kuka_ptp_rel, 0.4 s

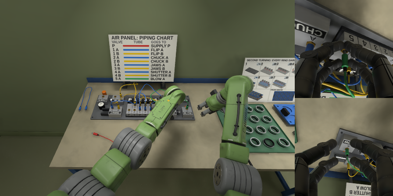R joints 18 -6 78 44 55 -124 -81, 588 -304 170, 32 12 -94, -35 94 0, 21, tips 18 -19 146, 18 18 146, -18 19 146, -18 -18 146. L joints -33 39 30 22 2 -92 0, 673 -67 73, 42 22 -88, -45 89 1, 0, tips 18 6 146, 18 -7 146, -18 -9 146, -18 15 147. Torso joints 781. Base. Head 0 46. Camera 114 -2 749, 70 0 -72, 0 -100 0

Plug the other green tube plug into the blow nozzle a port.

R: PTP_REL {A1 -0.01, A2 0.06, A3 -0.03, A4 -0.04, A5 -0.01, A6 0.01, A7 0.00}
L: PTP_REL {A1 -0.08, A2 -0.23, A3 0.12, A4 0.07, A5 -0.01, A6 -0.01, A7 0.09}
L: GRIP(0.6)
